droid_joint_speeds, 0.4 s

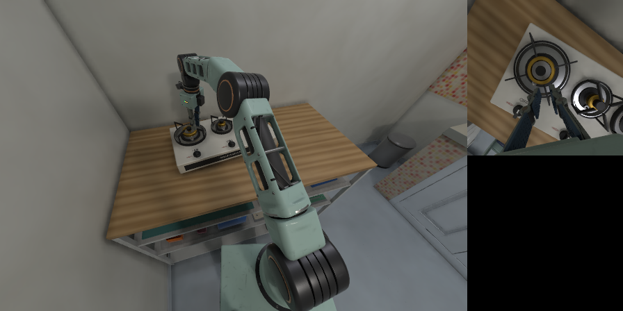R joints -18 54 17 49 -10 73 -35, 639 303 1027, 5 10 -99, 91 -42 0, 22. Torso joints 379. Camera -2 132 1513, 66 -2 -75, -3 -100 0

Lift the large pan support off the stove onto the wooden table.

[0.01, 0.02, -0.01, 0.10, 0.00, -0.12, 0.01, 0.84, 0.000]
